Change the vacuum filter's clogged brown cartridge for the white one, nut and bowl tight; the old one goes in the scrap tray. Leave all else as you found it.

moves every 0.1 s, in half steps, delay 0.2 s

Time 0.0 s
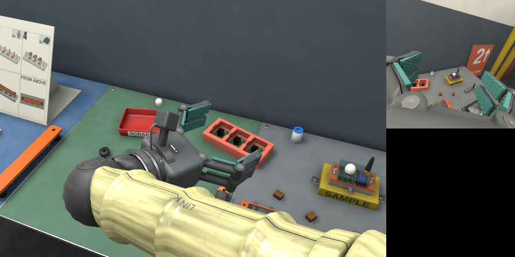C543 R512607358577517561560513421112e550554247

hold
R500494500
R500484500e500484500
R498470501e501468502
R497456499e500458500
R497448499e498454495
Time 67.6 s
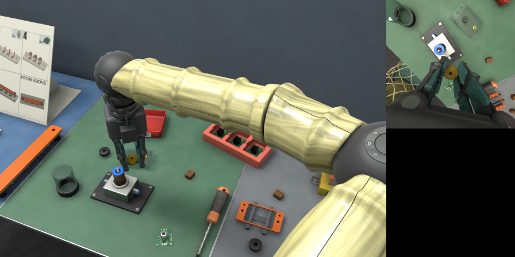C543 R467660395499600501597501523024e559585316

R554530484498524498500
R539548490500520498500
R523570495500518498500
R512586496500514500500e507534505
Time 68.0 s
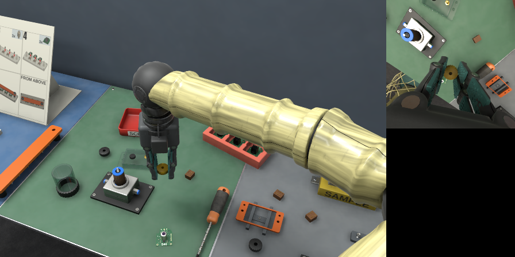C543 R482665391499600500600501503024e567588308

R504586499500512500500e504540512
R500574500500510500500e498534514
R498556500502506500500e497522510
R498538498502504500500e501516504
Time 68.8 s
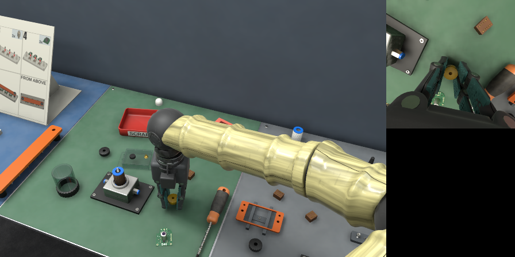C543 R485690391500600500599500490024e567598311

R498502500
R498506500
R498508500
R498508500
R498508500
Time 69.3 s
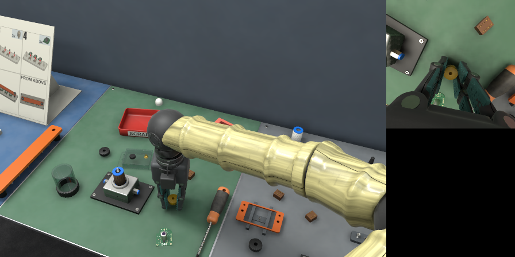C543 R484691391500600500599500490024e567598312

R500508500
R500508500
R500508498
R500500500
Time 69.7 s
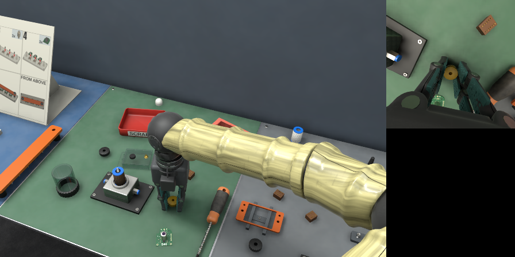C543 R484693391500600500599500490024e567599312

hold
hold
hold
hold
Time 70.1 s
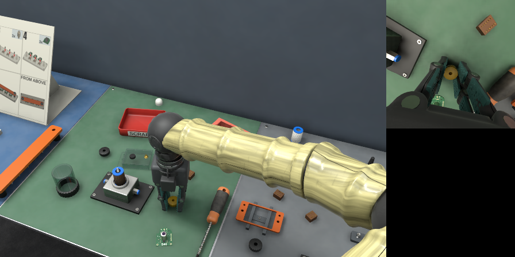C543 R484693391500600500599500490024e567598312

hold
R498500498500500500524
hold
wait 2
R500498500
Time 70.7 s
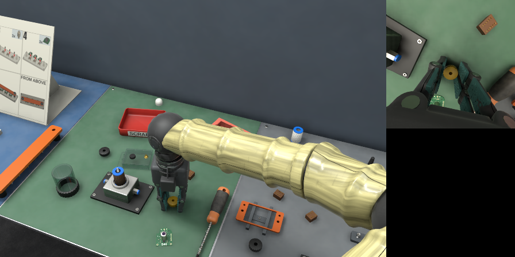C543 R484693391500600500599500490046e567598312

hold
R500490500
R498472500502500500500
R498450500504500499500
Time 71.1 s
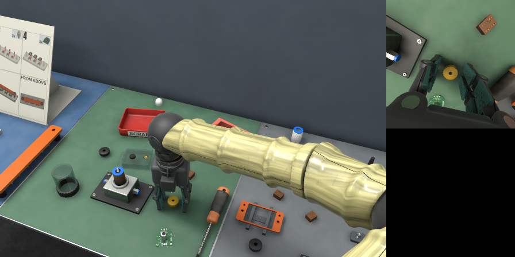C543 R484692391500600500599500490048e567598312

R500430500506500499500e507472481
R500414500508500499500e512472474
R498404500510500499500e508464475
R490406501512500498500e503462479
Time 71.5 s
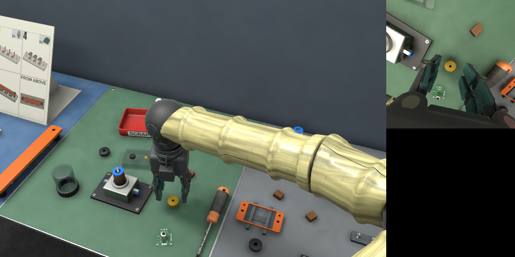C543 R485678391500600505599500490048e569592308

R480422505514498498500
R469446507518494497500
R453468511522492499500
R435482513528490498500e484488516
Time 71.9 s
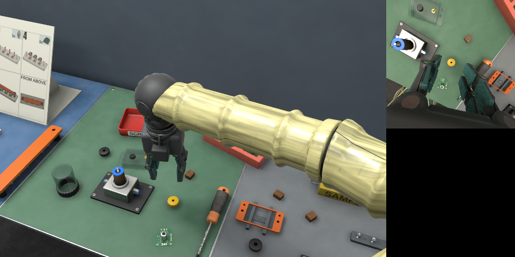C543 R481661392501599516600500492048e569585304

R417494516534486497500e478494527
R410506517536484499500e473498534
R412512519535484501500e471502537
R426520519531488504500e475510534
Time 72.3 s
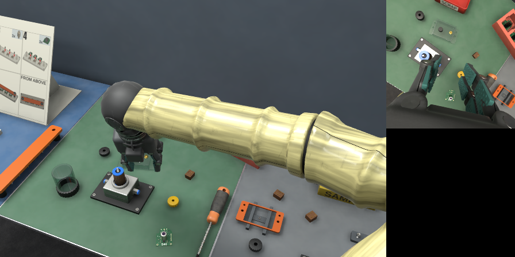C543 R464659395500592539600499502048e564583310

R446532516523490503500e478518531
R466544515514494502500e488526526
R484556514e491532524
R496560513e495534519
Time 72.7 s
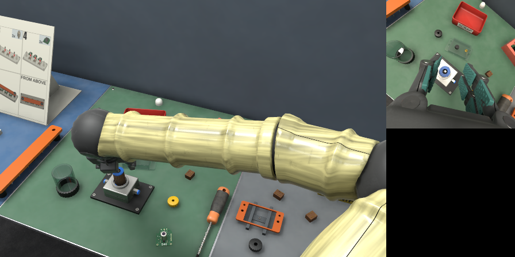C543 R452665399496584554600500509048e558586317

R497548510e496528515
R499532506500498500460
R500514502500498500460
R500504500500500500460
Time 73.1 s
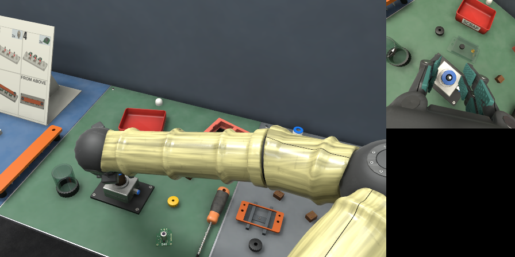C543 R451676401495584554600500509045e557591321

R500498500502500500475
hold
R500500500500500500500
hold
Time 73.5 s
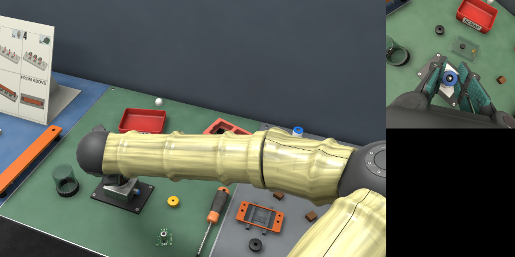C543 R451676401495583555600500510025e557591320

R498500500
hold
hold
hold
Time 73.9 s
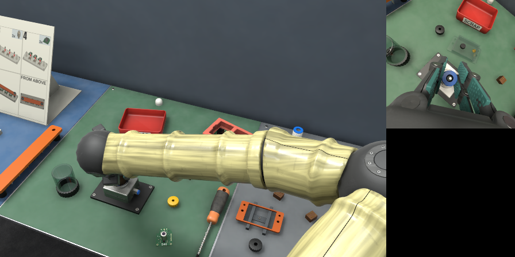C543 R451676401495584555600500509025e557591321

R500478500
R500456500
R500440500e502474488
R500436500e504474485
R500438500e502470486
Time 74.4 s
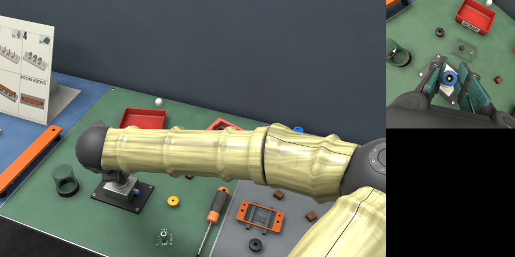C543 R451670401495584555600500510025e558587319

R498440502e500470488
R500450514e495478495
R503460534500502500500e492484501
R507472560e484492512
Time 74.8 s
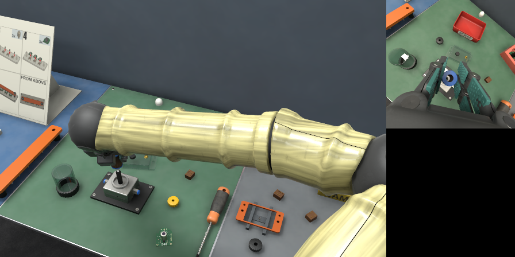C543 R451657402495583555600500509025e558581316

R510482581500502500500e475498524
R513492603e468506533
R515498617502504500500e462514542
R516506625e458520547
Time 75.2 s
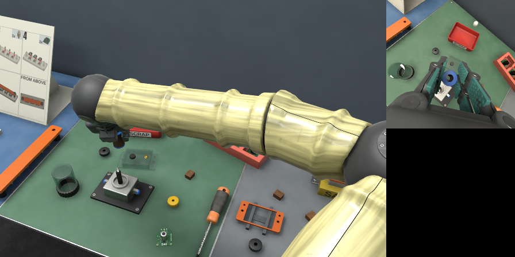C543 R453651416496584554600500508025e552581321

R516512627502504500500e453526551
R516522623502504500500e451532552
R515534615e449534550
R512548593504502499500e456536543
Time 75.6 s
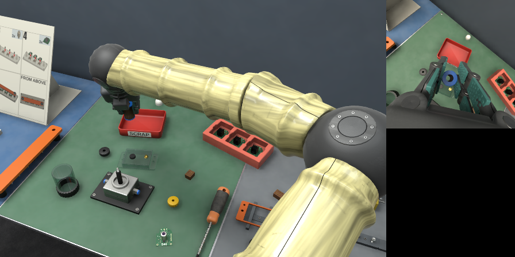C543 R457653444497584554600500505025e542586332

R510558571504502499500e465540535
R506566544e479538523
R503570522502502500500e488536516
R501558508e494528511
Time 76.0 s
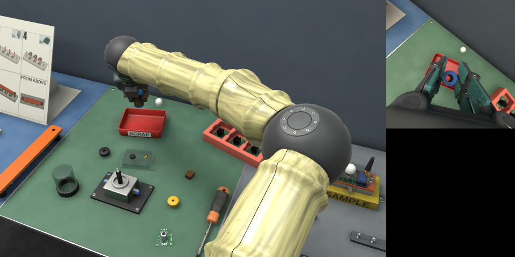C543 R459664462498584554600500504025e534594340

R500542500e499522506
R500520498
hold
hold
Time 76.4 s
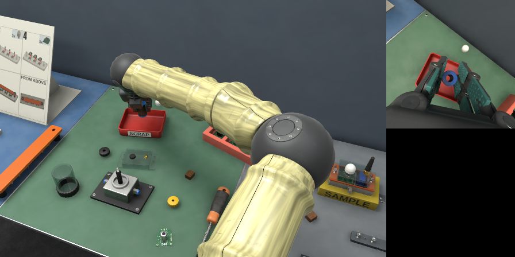C543 R459675464498584555600500503025e533599342

hold
R500502500
R500506500
R498510500
R498510500
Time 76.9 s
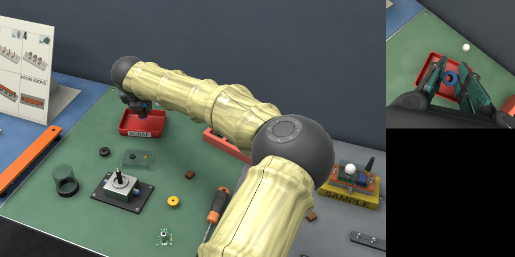C543 R459676464498584555600500503025e533599342

R500510500
R500510500
R500510498
R500510498
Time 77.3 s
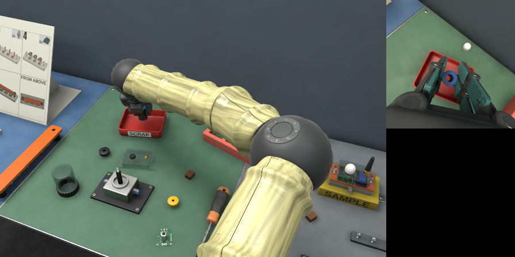C543 R459678464498584555600500503025e533600342

R500510500
R498510500
R498510500
R498510500
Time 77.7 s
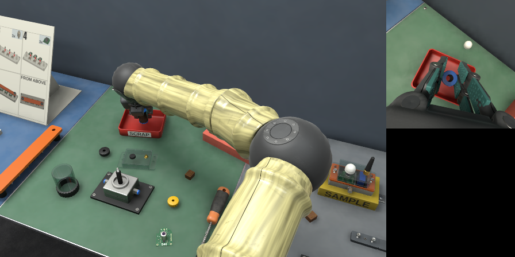C543 R459681464498584555600500503025e532601342

R500510500e504514499
R500510500e504514499
R500510500
R498510500
